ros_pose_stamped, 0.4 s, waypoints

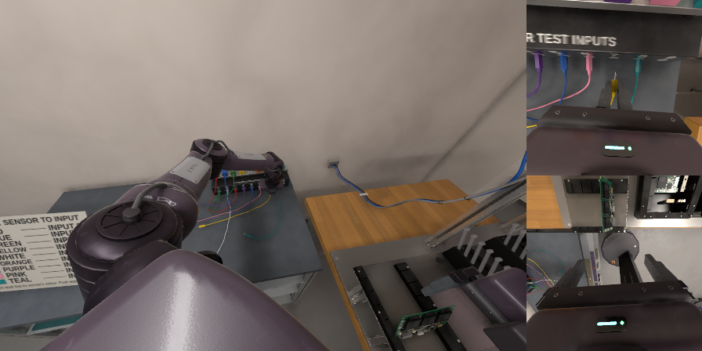R 325 -157 1248, 0 0 -100, -56 -83 0, 110. L 587 435 866, 23 26 -94, 75 -66 0, 11. Base. Head 42 45. Camera 117 56 1594, 52 47 -71, 67 -74 0
right_pose: {position: {x: 0.3249, y: -0.1573, z: 1.2479}, orientation: {x: 0.956, y: -0.292, z: 0.001, w: 0.001}}
right_gripper: {position: 0.1100}
left_pose: {position: {x: 0.5872, y: 0.4348, z: 0.8660}, orientation: {x: -0.897, y: -0.406, z: -0.161, w: 0.075}}
left_gripper: {position: 0.0106}
base: {forward: 0.0000, left: 0.0000, turn_left: 0.000}
head: {pan: 0.734, tilt: 0.787}

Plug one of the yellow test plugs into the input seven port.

right_pose: {position: {x: 0.3246, y: -0.1569, z: 1.2480}, orientation: {x: 0.957, y: -0.291, z: 0.001, w: 0.001}}
left_pose: {position: {x: 0.5982, y: 0.4488, z: 0.8609}, orientation: {x: -0.890, y: -0.423, z: -0.156, w: 0.074}}
left_gripper: {position: 0.0003}
base: {forward: 0.0001, left: 0.0000, turn_left: 0.000}
